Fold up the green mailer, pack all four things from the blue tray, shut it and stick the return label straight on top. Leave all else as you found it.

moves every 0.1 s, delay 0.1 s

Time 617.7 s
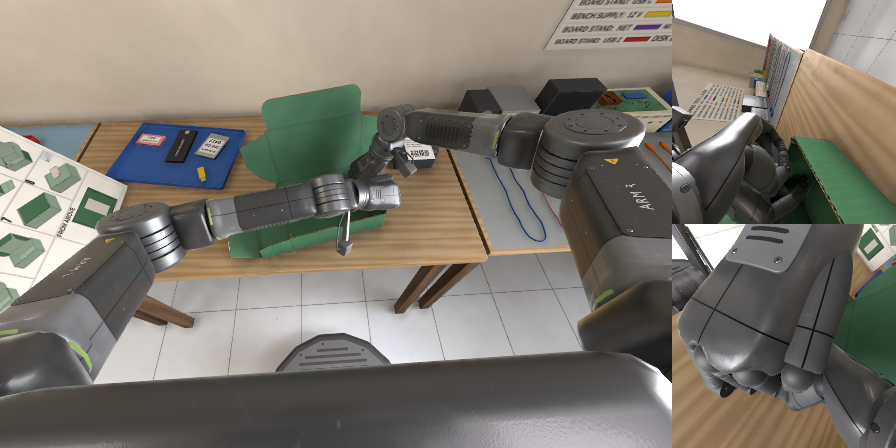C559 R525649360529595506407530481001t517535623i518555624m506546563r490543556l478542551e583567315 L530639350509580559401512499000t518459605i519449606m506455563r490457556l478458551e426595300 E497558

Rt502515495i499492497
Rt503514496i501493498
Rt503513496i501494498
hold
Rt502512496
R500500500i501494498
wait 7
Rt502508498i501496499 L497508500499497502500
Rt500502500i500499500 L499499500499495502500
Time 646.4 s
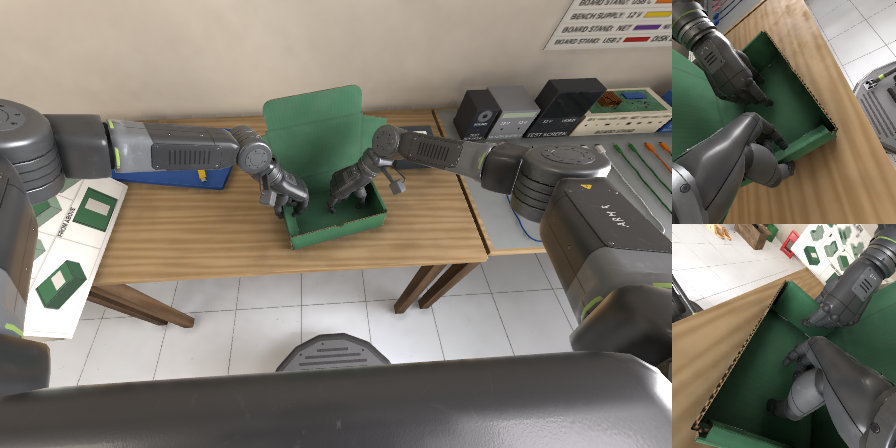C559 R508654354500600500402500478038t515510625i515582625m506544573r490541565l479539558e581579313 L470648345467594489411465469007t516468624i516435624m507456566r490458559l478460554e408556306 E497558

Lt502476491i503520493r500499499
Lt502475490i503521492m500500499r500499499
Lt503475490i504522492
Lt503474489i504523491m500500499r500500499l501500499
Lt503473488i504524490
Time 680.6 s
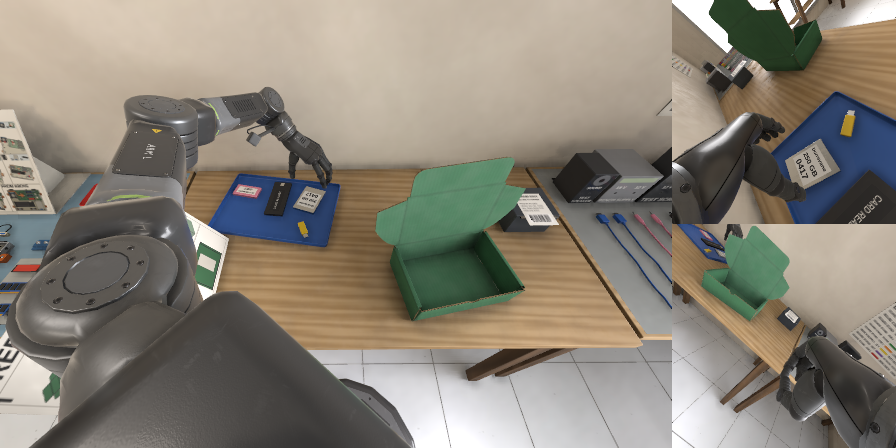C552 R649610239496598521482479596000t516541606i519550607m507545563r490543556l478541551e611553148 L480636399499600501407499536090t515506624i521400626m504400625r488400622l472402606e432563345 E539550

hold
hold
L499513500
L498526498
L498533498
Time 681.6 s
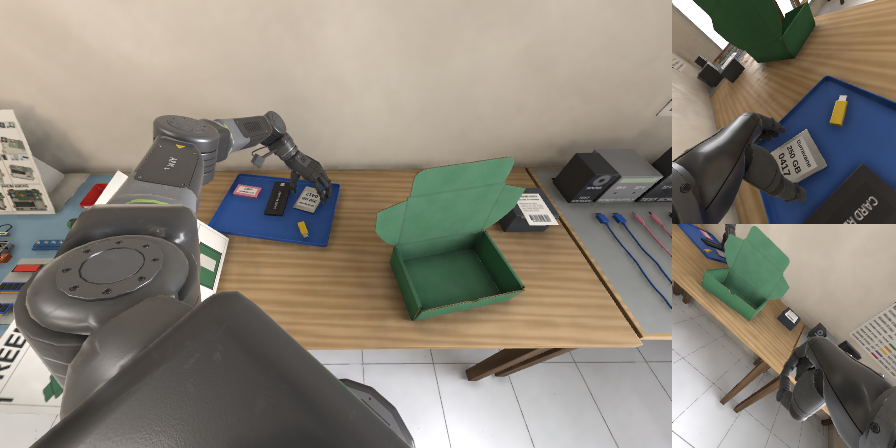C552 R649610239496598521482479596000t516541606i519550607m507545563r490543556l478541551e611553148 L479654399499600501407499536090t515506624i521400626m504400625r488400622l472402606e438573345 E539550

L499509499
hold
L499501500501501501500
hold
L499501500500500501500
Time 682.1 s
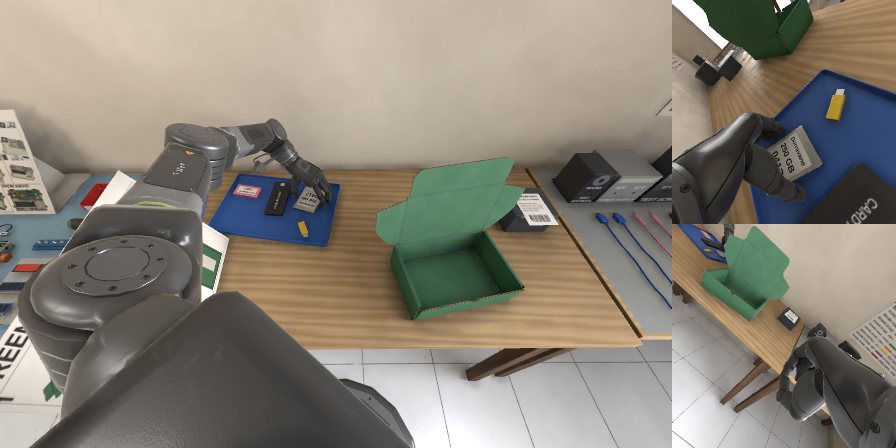C551 R649610239496598521482479596000t516541606i519550607m507545563r490543556l478541551e611553148 L479656399499600501407499536090t515506624i521400626m504401625r488400622l472402606e439575345 E539550

Lt500495500i500504499m500506500r500504500l500505502
hold
L500500500t500496500i500503500r500504500l500505502
L499500500t500496500i500506500m500506501r500504500l500506501
Lt500495500m500506501r500504500
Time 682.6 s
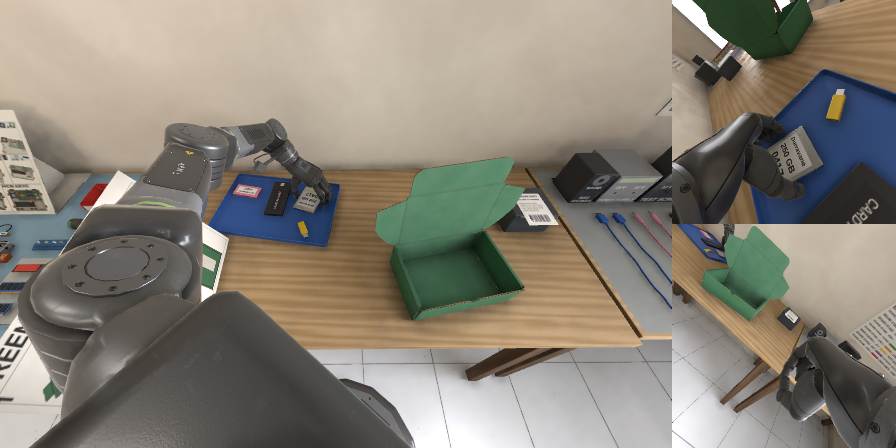C551 R649610239496598521482479596000t516541606i519550607m507545563r490543556l478541551e611553148 L479656398499600501407499536079t515500624i521406626m504405625r488405622l473412609e439575345 E539550

Lr500504500l500502500
Lt500496500i500505500m500505500r500504500
Lt500496500i500506500m500505500r500504500l499497498
Lt500496500m500505500r500504500l499497498
Lt500501500i501500500m500505500r500505500l499493498
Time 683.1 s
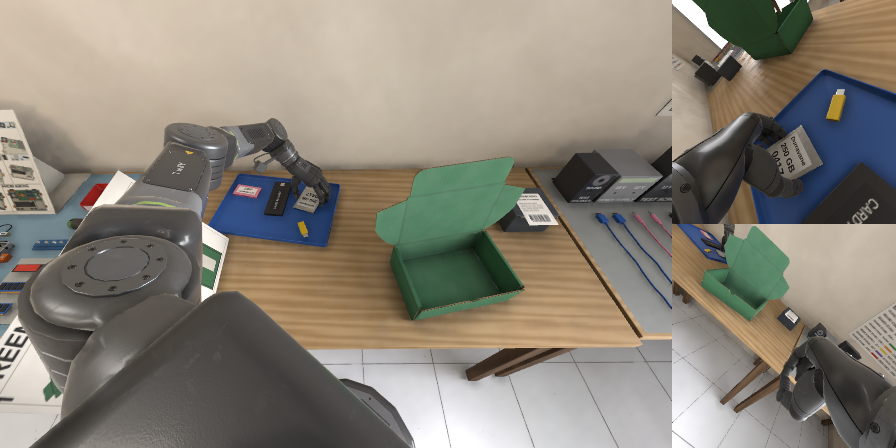C551 R649610239496598521482479596000t516541606i519550607m507545563r490543556l478541551e611553148 L479656398499600501407499536069t515495624i521413625m504410625r488411622l474417611e439575345 E539550

Lt500501500m500505500r500505500l499492498
Lm500505500r499500500
Lm500505500r500499500
Li499500500
Lt500492500i499505500m500502500r500501500
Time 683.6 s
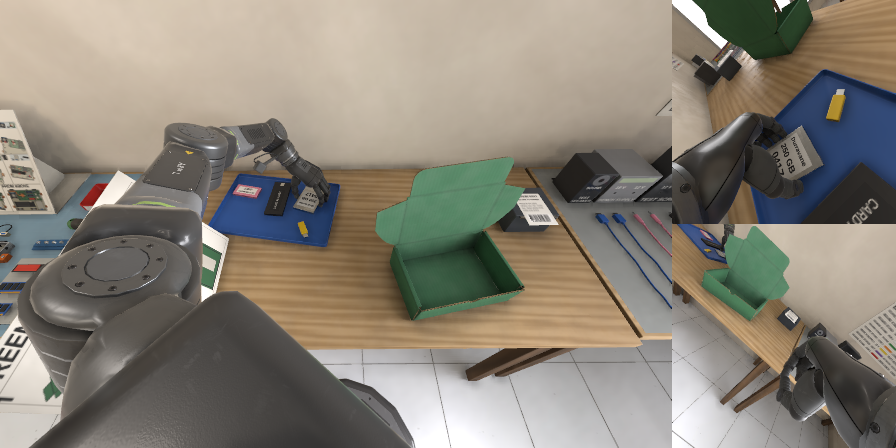C551 R649610239496598521482479596000t516541606i519550607m507545563r490543556l478541551e611553148 L479656398499600501407499536067t515496624i521414625m504414625r487414622l473410609e439575345 E539550

Lt501483500i499509500m500503500
Lt501476499i500512500m500506500r500503500l500501500
hold
Lt501478498i500513499m500508499
Lr500503500l500502501
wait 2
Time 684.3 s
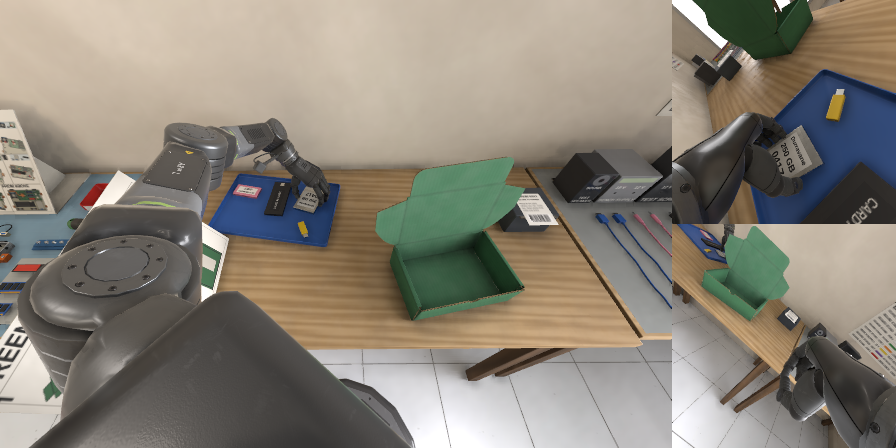C551 R649610239496598521482479596000t516541606i519550607m507545563r490543556l478541551e611553148 L479656398499600501407499536065t515494625i521414625m504414625r487414622l472411609e439575345 E539550

Lt500478498l500499500
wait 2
L499496500
L499491500
L500484501
L500479501
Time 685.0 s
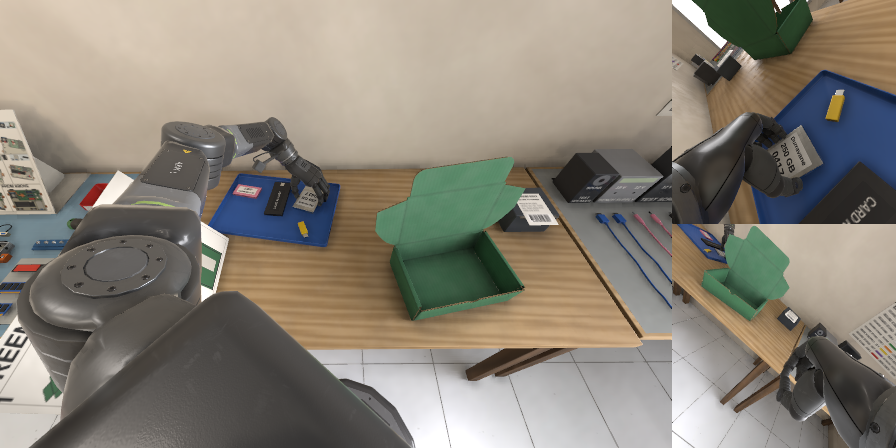C552 R649610238496598521482479596000t516541606i519550607m507545563r490543556l478541551e611553148 L479655398499600501407498536065t515494625i521414625m504414625r487414622l473412610e437573345 E539550

L499471501
L500464500
L500457501
L499456500
L499470500
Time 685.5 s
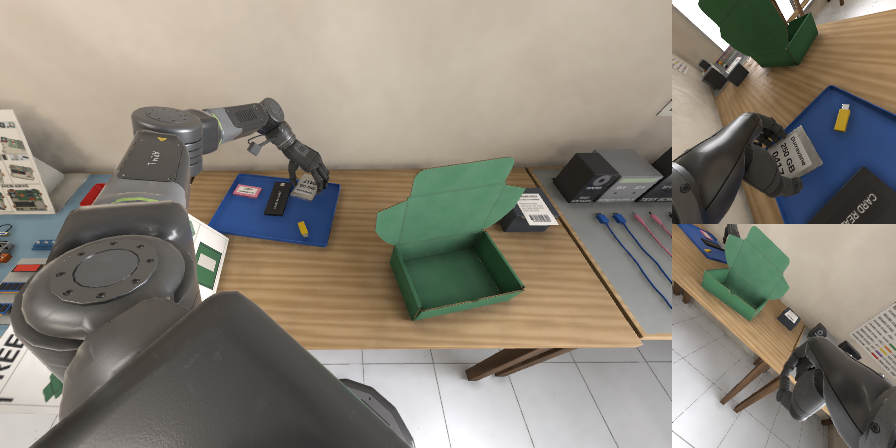C552 R649610238496598521482479596000t516541606i519550607m507545563r490543556l478541551e611553148 L479638399499600501407498536065t515494625i521414625m504414625r487414622l473412610e430564344 E539550

hold
hold
hold
hold
L502498482500497502500
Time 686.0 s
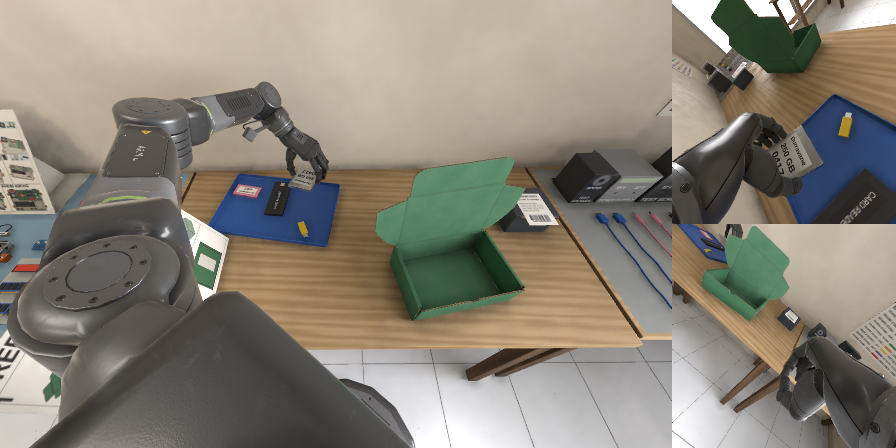C552 R649610238496598521482479596000t516541606i519550607m507545563r490543556l478541551e611553148 L479633399499600501407498536065t515494625i521414625m504414625r487414622l473412610e429563344 E539550

L505497464501494504500
L507495450502491505500
L508494444501490505500
L509494441501490506500
L510495440501490506500
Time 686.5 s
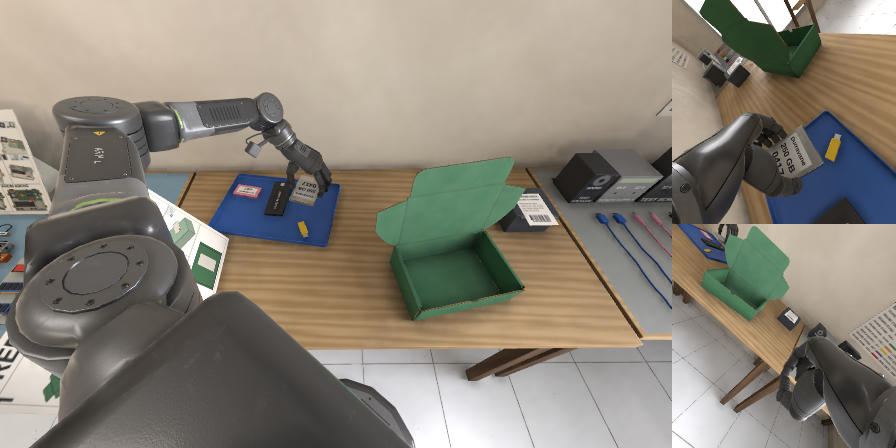C551 R649610239496598521482479596000t516541606i519550607m507545563r490543556l478541551e612553148 L481632379490600502403490524065t515494625i521414625m504414625r487414622l473412610e410558334 E539550

L509495441501489506500
L508494442500489506500
L510494443500490506500
L515496446500490507500
L522498447500490507500
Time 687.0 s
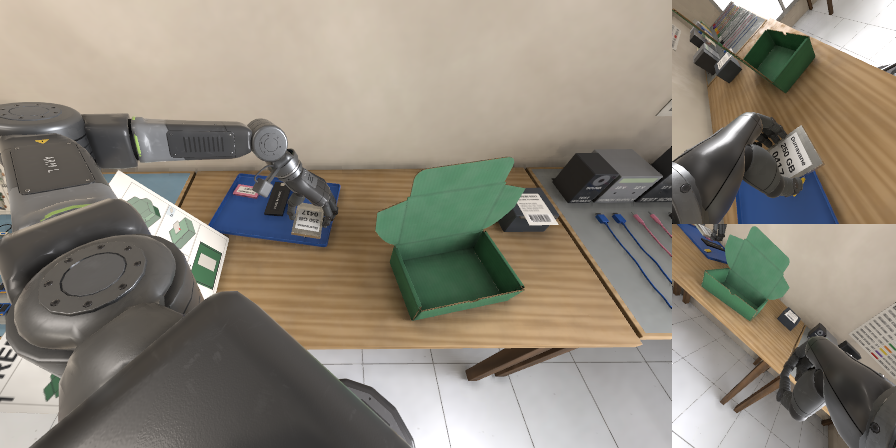C551 R649610239496598521482479596000t516541606i519550607m507545563r490543556l478541551e612553148 L486630348478597502403478505065t515494625i521414625m504414625r487414622l473412610e402556327 E539550

L530498451499491508500e522502521
L535497453499492507500e535501529
L538496456499492506500t499478498
L541495459499491503500
L545493465500491500500
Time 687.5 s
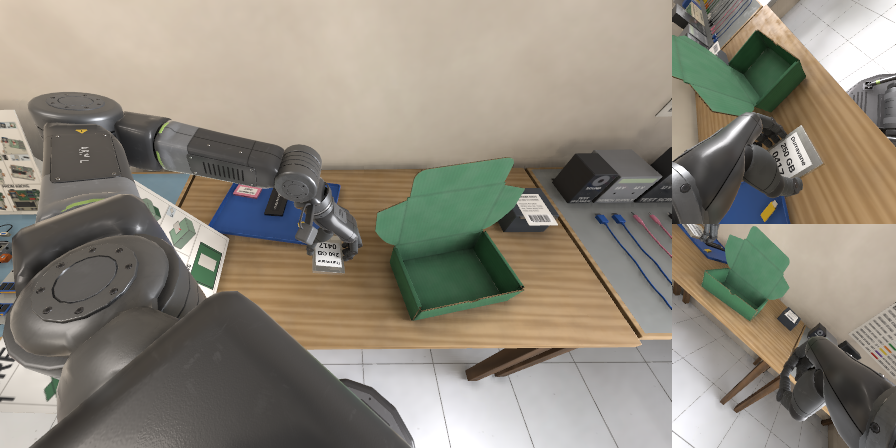C551 R649611239496598521482479596000t516541606i519550607m507545563r490543556l478541551e611553148 L500629326468595498406468492064t515494624i521414625m504414625r487414622l473412610e419557340 E539550

L548491472500492498500
L549490478500492497500
L551492488501492496500
L553495500502492494500e552502511
L555497510502492493500
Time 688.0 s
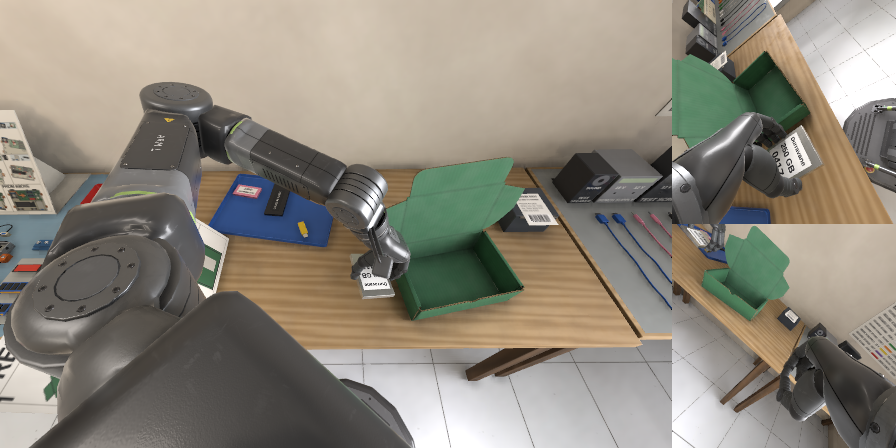C551 R649611239496598521482479596000t516541606i519550607m507545563r490543556l478541551e611553148 L528625316473596495407473477065t514494624i521414625m504414625r487414622l473412610e447560350 E539550

L555498514502492493500
L555499514502492493500
L554500514502493492500
L553501514503493492500e540507496
L555501514503492492500e540505495
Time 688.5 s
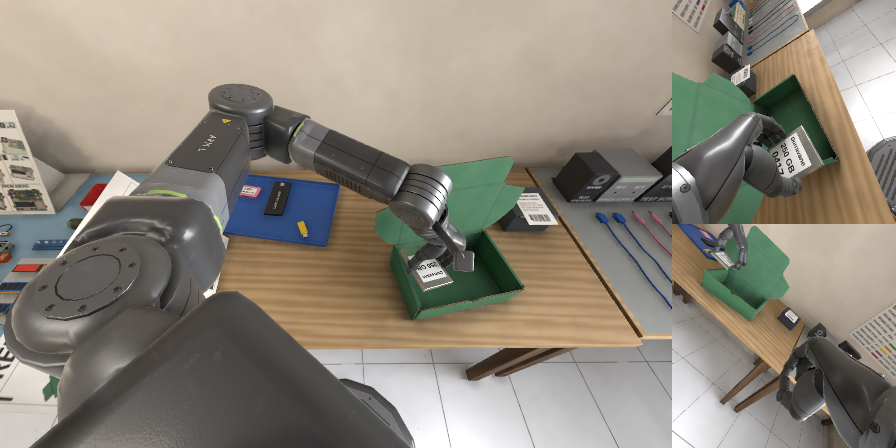C551 R649610239496598521482479596000t516541606i519550607m507545563r490543556l478541551e611553148 L556625322485599495408485464065t514494624i521414625m504414625r487414622l473412610e468563350 E539550

L552505515503493492500
L548513516503495492500
L538524516503496493500
L526536513503498494500t501478498
L514543509e510525491
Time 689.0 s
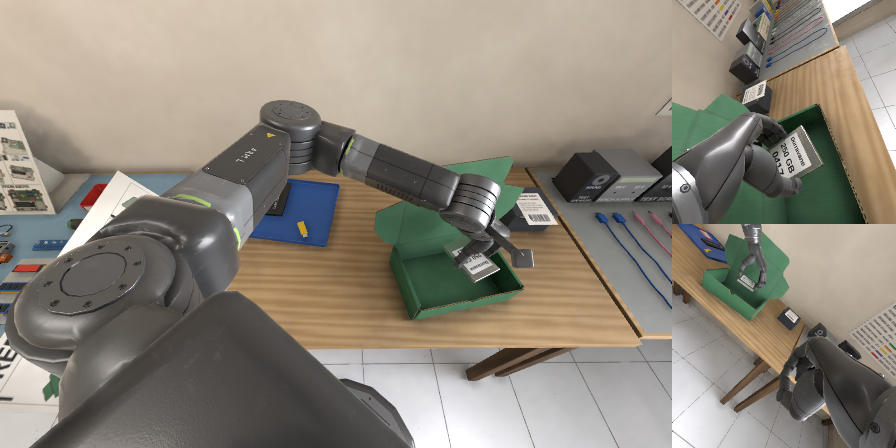C551 R648611239496598521482479596000t516541606i519550607m507545563r490543556l478541551e611553148 L578632329496600498410496456065t514494624i521414625m504414625r487414622l473412610e483571346 E539550

L505544504e505523492
L500539502501500498500e503521493
L497534499
L497526499
L498520499
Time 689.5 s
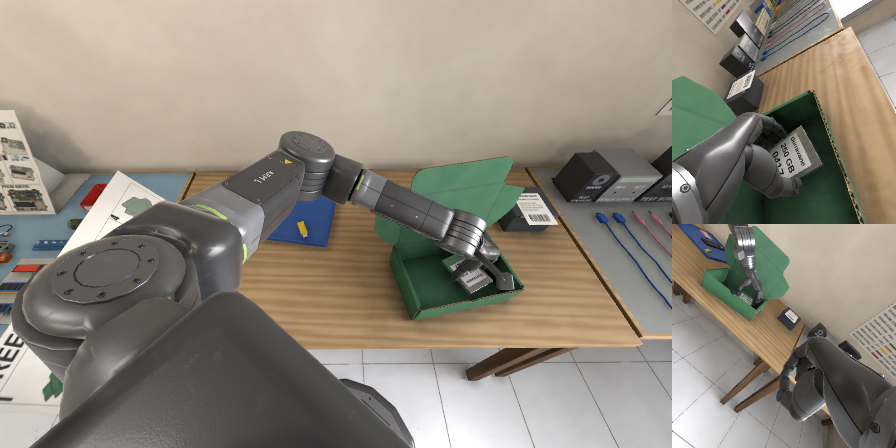C551 R649610239496598521482479596000t516541606i519550607m507545563r490543556l478541551e611553148 L581651330499600500410499456065t514494624i521414625m504414625r487414622l473412610e485581342 E539550

L498514501
hold
hold
hold
Lt502478498
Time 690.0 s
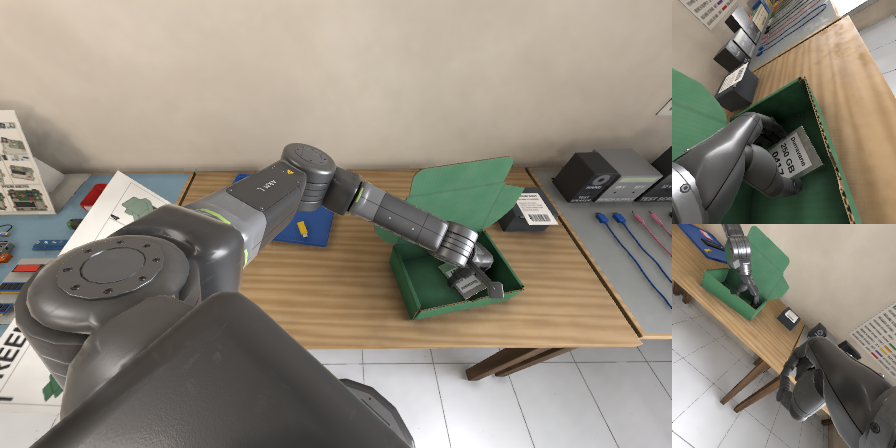C551 R649610239496598521482479596000t516541606i519550607m507545563r490543556l478541551e611553148 L580656330499600500410499456065t514494624i521414625m504414625r487414622l473412610e485583341 E539550

hold
L498499501
hold
L498499500
hold
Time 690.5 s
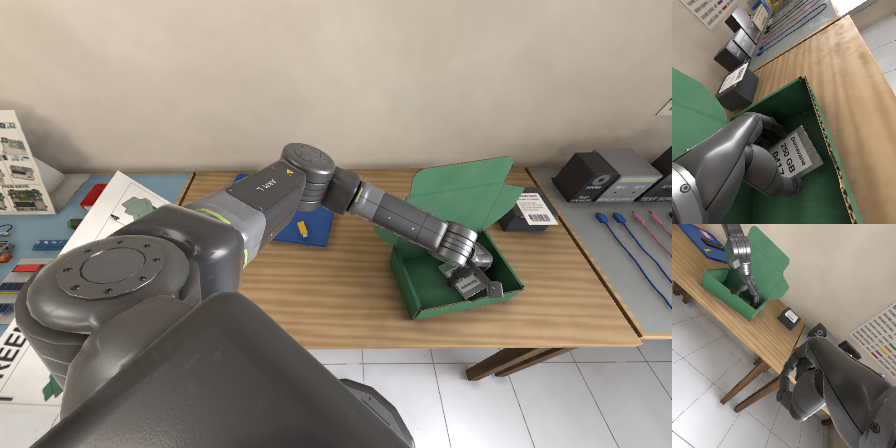C551 R649610239496598521482479596000t516541606i519550607m507545563r490543556l478541551e611553148 L580656330499600500410499456065t515494624i521414625m504414625r487414622l473412610e484583341 E539550

hold
Lt500489500i500506500m500504500r500501500
Lt500499500i500501500m500501500r500501500l500499500
Lt500501500i500499500m500499500r500499500
Lt500501500i500498500m500498500r500498500l500498499
Lt500501500i500498500m500497500r500497500l500498499
Lt500502500i500497500m500497500r500496500l500497499
Lt500506500i500493500m500494500r500493500l500494498
Lt500504500i500494500r500494500
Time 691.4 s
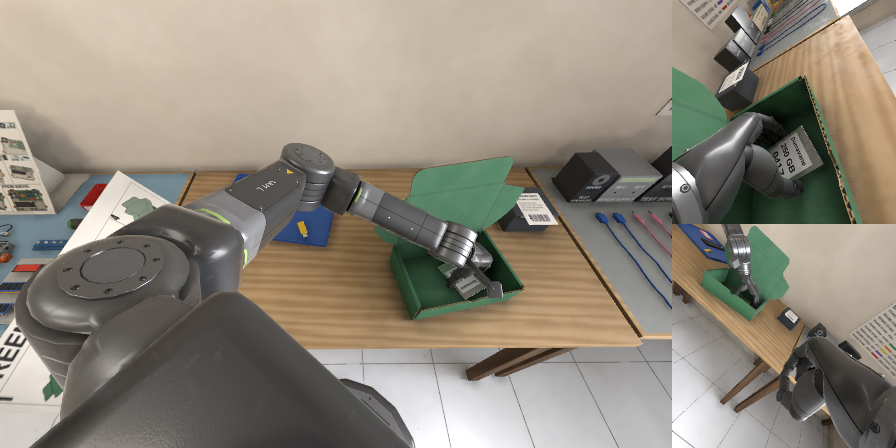C551 R649610239496598521482479596000t516541606i519550607m507545563r490543556l478541551e611553148 L580656330499600500410499456072t515498624i521410625m504410625r487410622l472408608e484583341 E539550

hold
hold
L499493501
L498481501
L497466501
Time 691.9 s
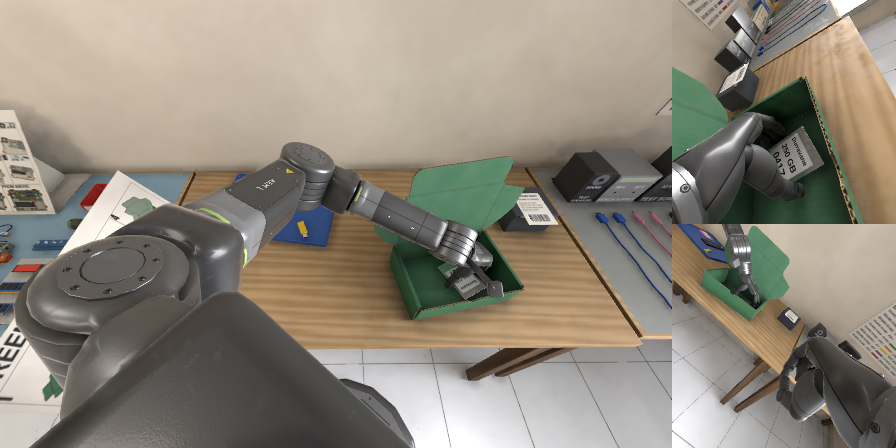C551 R649610239496598521482479596000t516541606i519550607m507545563r490543556l478541551e611553148 L580653330499600500410499456080t515501624i521406625m504406625r487405622l472405607e484582342 E539550

L497455500e498473509
L495448498500500501500
L489448495499500503500
L479454490498499505500
L467463486496499506500
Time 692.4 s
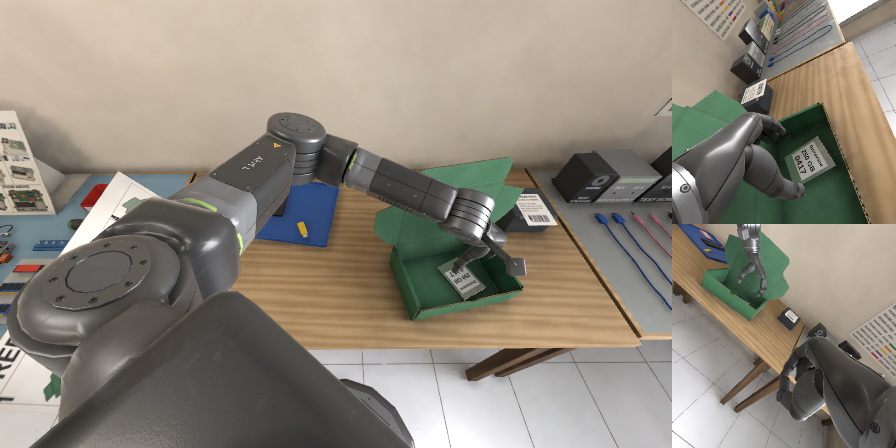C551 R649611239496598521482479596000t516541606i519550607m507545563r490543556l478541551e611553148 L575631329496600499411496455080t515501624i521405625m504406625r487405622l473405607e480569347 E539550

L456476484496498507500e476481509
L448489486496497507500
L444498487496495507500
L443501488495495507500
L442502487495495507500
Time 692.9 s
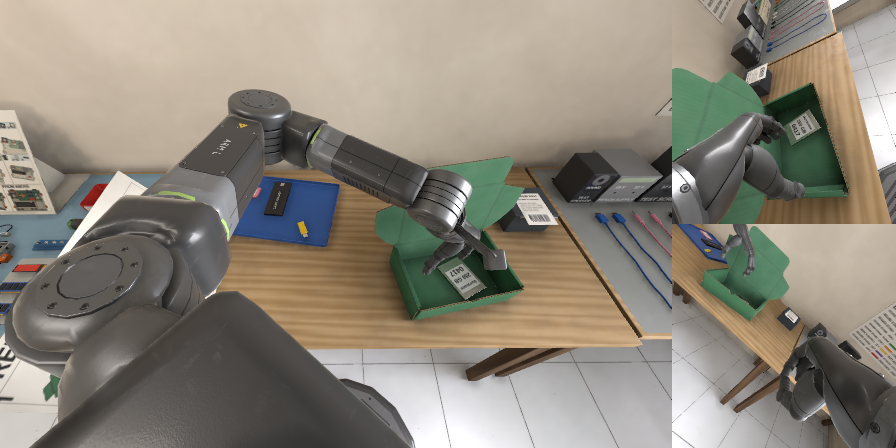C551 R649610239496598521482479596000t516541606i519550607m507545563r490543556l478541551e611553148 L551624321486599492414484451080t515501624i521405625m504406625r487405622l473405607e465563350 E539550

L443501487496495507500e464494501
L444501487496495507500
L444501488496495507500
L445504495496496507500
L447506507497499505500
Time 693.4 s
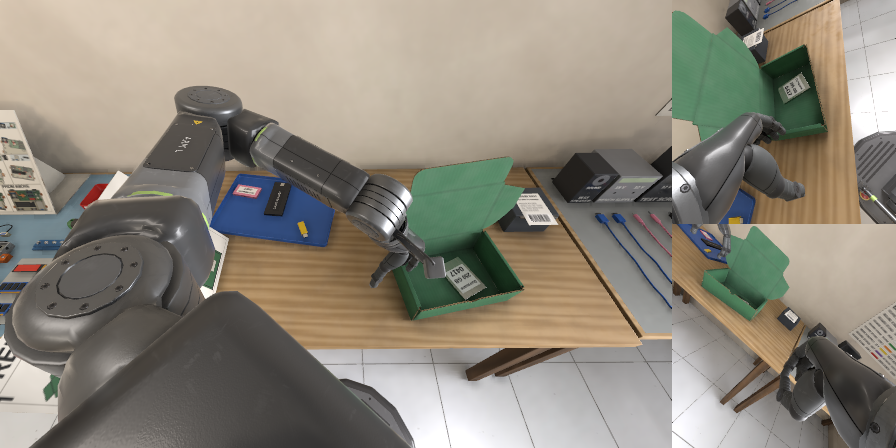C551 R649610239496598521482479596000t516541606i519550607m507545563r490543556l478541551e611553148 L523625316477596484421472445080t515501624i521405625m504406625r487405622l473405607e445562349 E539550

L448508519497501504500
L449507526498501503500
L452506530499499502500
L458504531501495500500
L466503534502490498500
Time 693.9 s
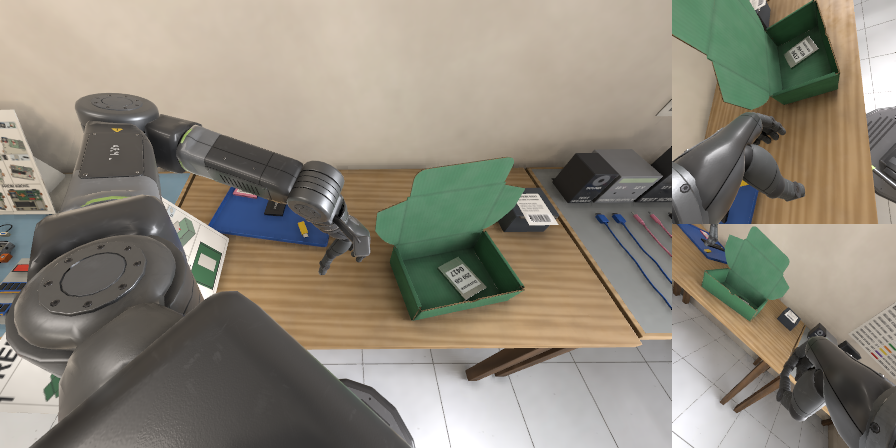C551 R649610239496598521482479596000t516541606i519550607m507545563r490543556l478541551e612553148 L498629329474595482424468443080t515501624i521405625m504406625r487405622l473405607e416559338 E539550

L473502536503485497500
L476501537504481496500
L477500537504480496500
L475500537505482496500
L473501538505485497500
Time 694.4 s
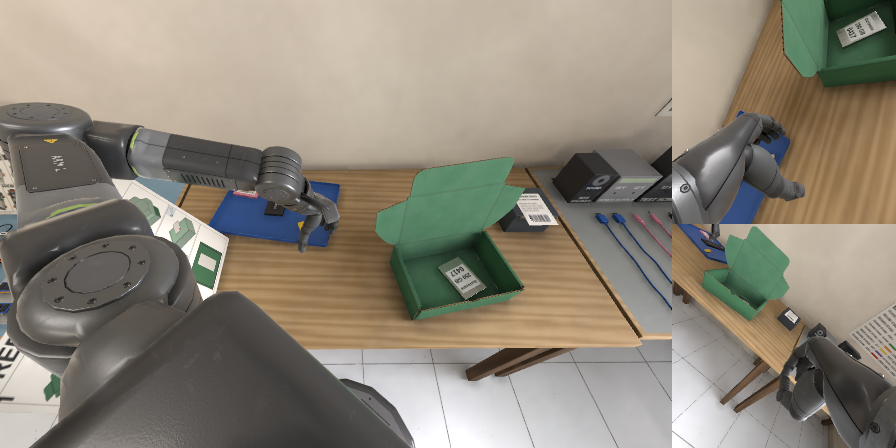C551 R649610239496598521482479596000t516541606i519550607m507545563r490543556l478541551e611553148 L487629346485597482441476423080t515501624i521405625m504406625r487405622l472405607e402556327 E539550

L468501539504488498500
L463500541504490498500
L460499542504492498500
L460501542504493498500e485497481
L461502542504493498500e488500486
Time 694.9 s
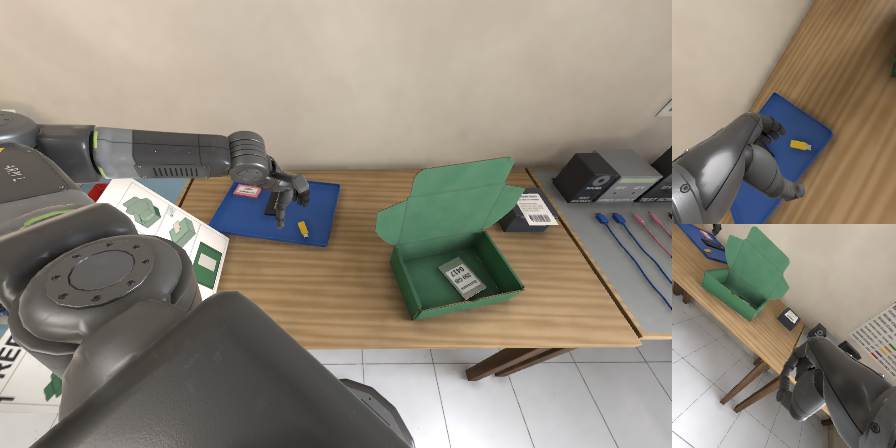C551 R649610239496598521482479596000t516541606i519550607m507545563r490543556l478541551e612553148 L469629366492599486454484412080t515501624i521405625m504406625r487405622l473405607e394553317 E539550

L460502543505492499500
L460499543505492499500
L460501542504492499500
L460499543504493498500
L460499543505493498500
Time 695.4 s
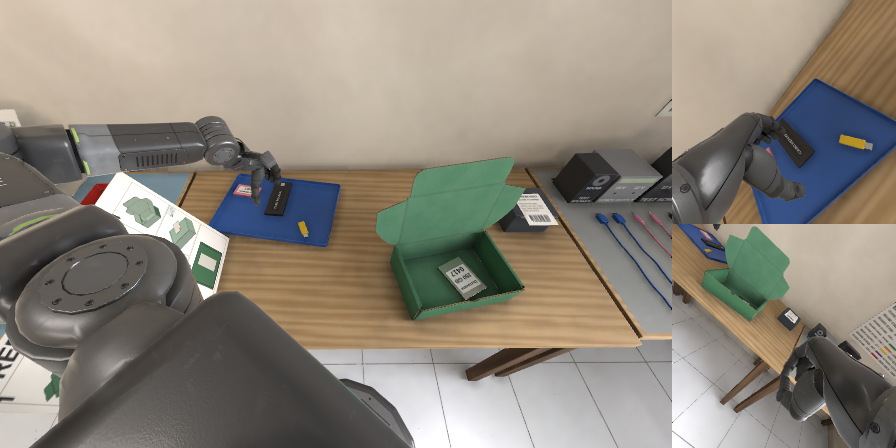C551 R649610239496598521482479596000t516541606i519550607m507545563r490543556l478541551e612553148 L449630387496600492466491406080t515501624i521405625m504406625r487405622l472405607e391552313 E539550

L459500542505492499500
L459501542504492499500
L462506542504494499500
L466515540503496499500
L474518531
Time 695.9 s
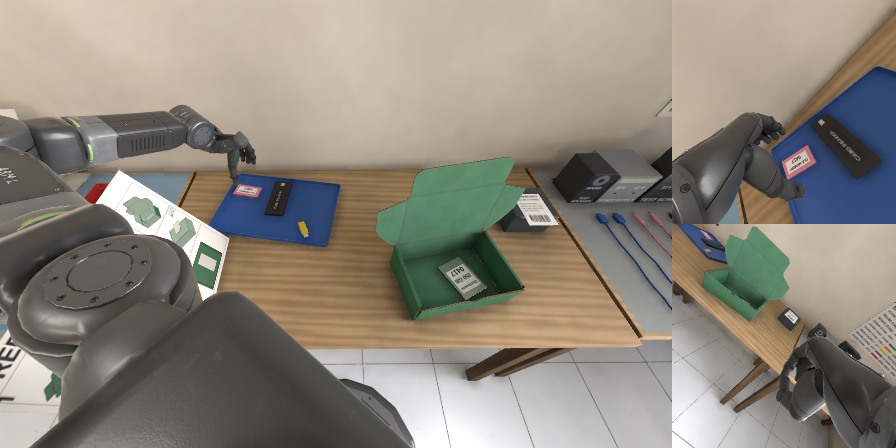C551 R649610239496598521482479596000t516541606i519550607m507545563r490543556l478541551e612553148 L428634410499600498477498403080t515501624i521405625m504406625r487405622l472405607e395553318 E539550

L487511517
L497503505
hold
hold
hold
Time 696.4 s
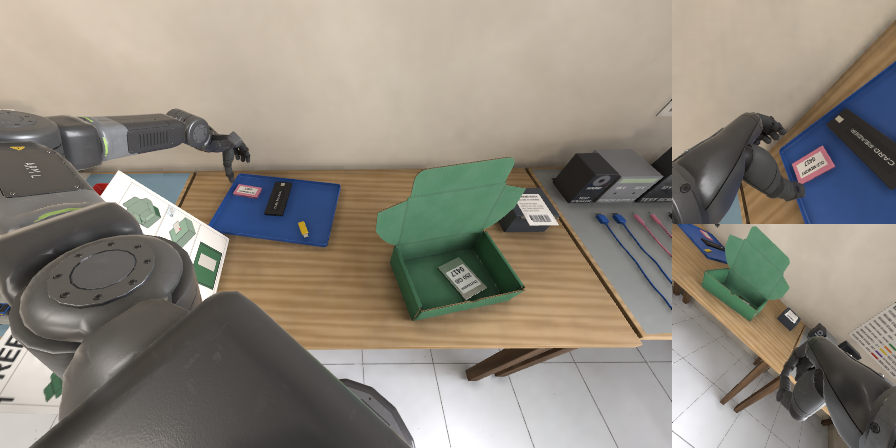C551 R649610239496598521482479596000t516541606i519550607m507545563r490543556l478541551e612553148 L426635412499600499477499403080t515501624i521405625m504406625r487405622l473405607e397555321 E539550

hold
L502500500
L503501499
hold
L502500500
hold
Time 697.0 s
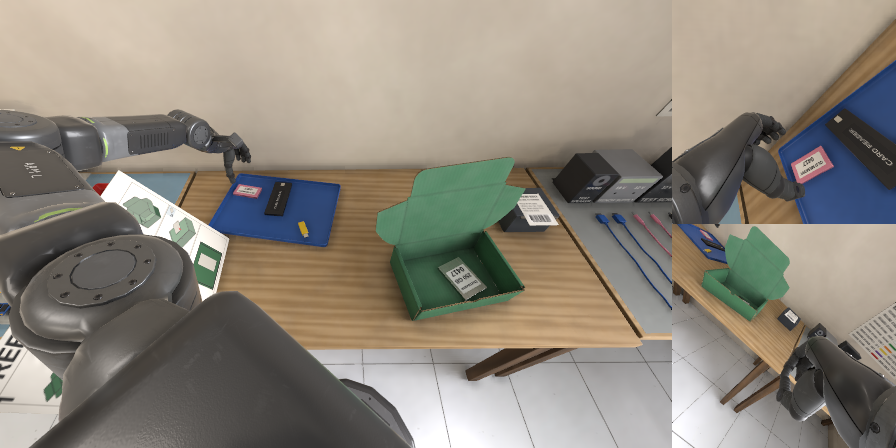C551 R649610239496598521482479596000t516541606i519550607m507545563r490543556l478541551e612553148 L427636412499600499477499403080t515501624i521405625m504406625r487405622l473405607e397555321 E539550

hold
L502513498t500498500i500502500m500501500l500501500
L503527497500501500500t500495500i500506500m500505500r500504500l500504502
L503534496t500495500l500502501
L503532497500501500500t500495500i500505500m500505500r500504500l500504502
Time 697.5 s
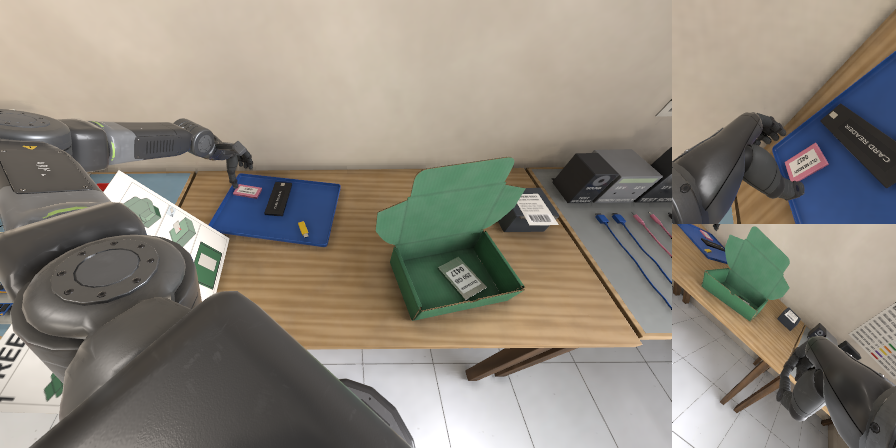C551 R649610239496598521482479596000t516541606i519550607m507545563r490543556l478541551e612553148 L427644411499600499476499403072t515497624i521410625m504410625r487408622l472407608e399556324 E539550

L501527498t500496500m500501500r500504500
L500522500t500489500i500506500m500503500
L500517501t500498500i500502500m500501500
L500514501i500499500m500501500
L500509500
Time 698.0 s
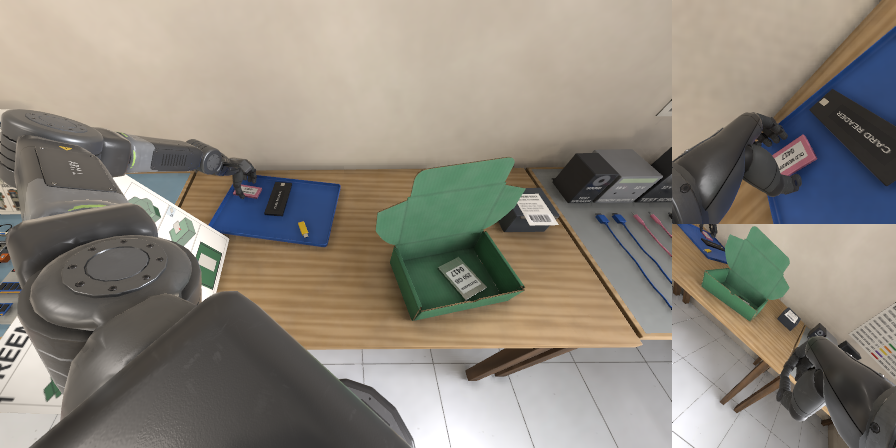C551 R649610239496598521482479596000t516541606i519550607m507545563r490543556l478541551e612553148 L428655411499600499476498403062t515491624i521415625m504413625r487412622l472410609e403559328 E539550

L500503501
hold
hold
L501500500t500495500i500506500m500505500r500505500l500505500
L501501500
Lt500495500i500505500m500505500r500505500l500504500
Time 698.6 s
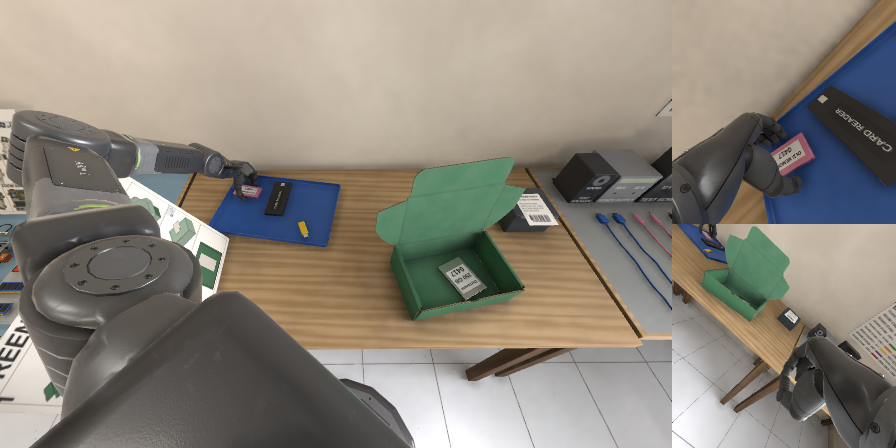C551 R649610239496598521482479596000t516541606i519550607m507545563r490543556l478541551e612553148 L427656411499600499476499403056t515489624i521418625m504417625r487417622l473415609e404560328 E539550

L500501500t500496500i500505500m500505500r500505500l500504500
Lt500496500i500505500m500505500r500505500l500505500
Lt500496500i500505500m500505500r500505500
Lt500496500i500505500m500505500r500505500l500504500
Lt500496500i500505500m500505500r500505500l500505500
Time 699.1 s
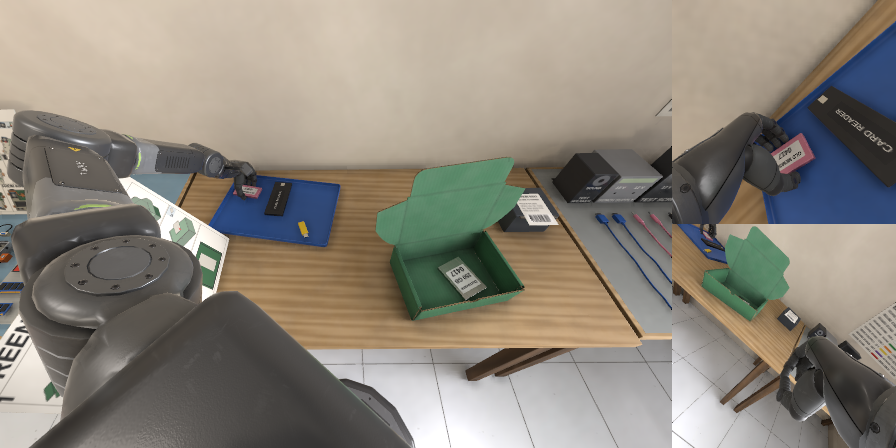C551 R649610239496598521482479596000t516541606i519550607m507545563r490543556l478541551e612553148 L427656411499600499476499403046t515485624i521423625m504424625r487424622l473422609e404560328 E539550

Lt500496500i500505500m500504500r500505500l500505500
Lt499500500i500505500m500499500r500506500l500505500
Li500505500m500499500r500506500l500505500
Lt500495500i500502500m500501500r500501500l500503500
Lt501484498i500505499m500504499r500502499
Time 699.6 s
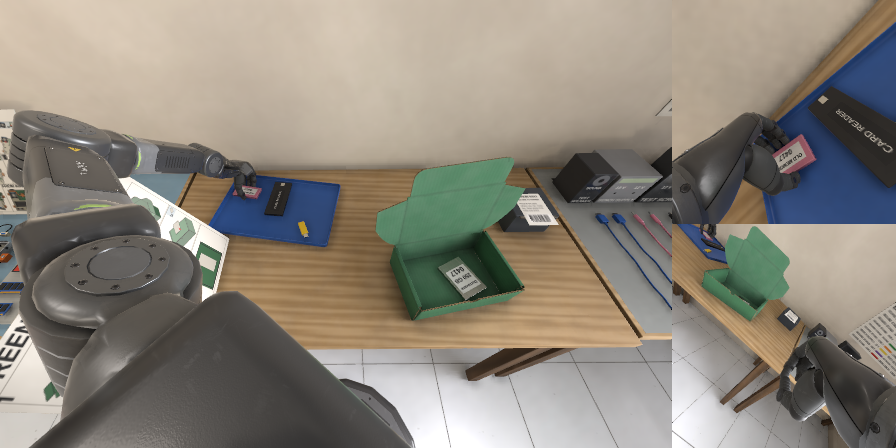C551 R649610239496598521482479596000t516541606i519550607m507545563r490543556l478541551e612553148 L427656411499600499476499403045t515486625i521427626m504425625r487429622l472429609e404560328 E539550

Lt501476495i500508498m500506499r500503499
Lt501477495i499510498
Lt501477495i499513498m500507499l500502500
Lt500478495i499513497r501504499
hold
hold
